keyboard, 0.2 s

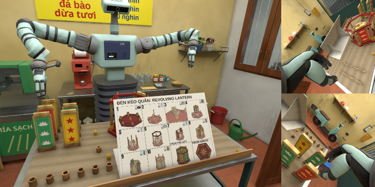R -427 263 698, 2 100 -4, 32 -5 -95, 33, tips 13 17 104, 18 62 105, 4 62 105. L 310 160 1030, 0 100 0, 12 0 99, 29, tips 12 -19 104, 17 -60 106, 3 -60 105. Base. Camera 510, 1 33 94, 100 -3 0

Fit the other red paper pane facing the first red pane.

R> a1 f17 L> x1
